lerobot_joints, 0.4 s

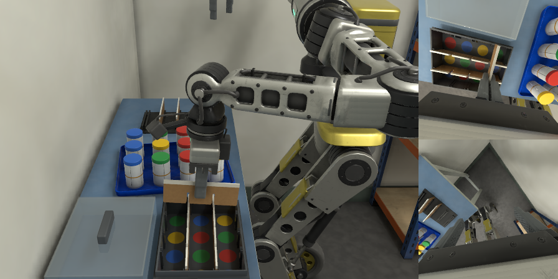R joints 110 73 -82 120 -71 110 -109, 331 -304 267, 0 0 -100, -34 -94 0, 110. L joints 103 107 -106 119 84 -85 21, 283 470 98, 7 0 -100, 15 -99 1, 2. Torso joints 380. Base. Camera 191 1054 533, 11 -87 -48, -99 -13 1
{"right_j1.pos": 109.7, "right_j2.pos": 73.1, "right_j3.pos": -82.1, "right_j4.pos": 120.5, "right_j5.pos": -70.6, "right_j6.pos": 109.9, "right_j7.pos": -108.8, "right_grip.pos": 100, "left_j1.pos": 102.8, "left_j2.pos": 107.1, "left_j3.pos": -105.7, "left_j4.pos": 119.2, "left_j5.pos": 84.0, "left_j6.pos": -85.1, "left_j7.pos": 21.4, "left_grip.pos": 2, "t1.pos": 380.5, "forward.pos": 0.0, "left.pos": 0.0, "turn_left.pos": 0.0}

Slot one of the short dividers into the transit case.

{"right_j1.pos": 109.7, "right_j2.pos": 73.1, "right_j3.pos": -82.1, "right_j4.pos": 120.5, "right_j5.pos": -70.6, "right_j6.pos": 109.9, "right_j7.pos": -108.8, "right_grip.pos": 100, "left_j1.pos": 102.3, "left_j2.pos": 107.4, "left_j3.pos": -106.3, "left_j4.pos": 119.2, "left_j5.pos": 83.5, "left_j6.pos": -84.1, "left_j7.pos": 21.2, "left_grip.pos": 0, "t1.pos": 380.5, "forward.pos": -0.2, "left.pos": 0.0, "turn_left.pos": 0.0}
